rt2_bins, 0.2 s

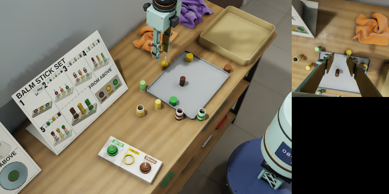R 194 -666 147, 2 0 -100, -100 -1 -2, 50. Camera 1027 -110 1194, -47 -35 -81, -61 79 1

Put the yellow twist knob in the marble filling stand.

0 104 123 108 128 128 125 183
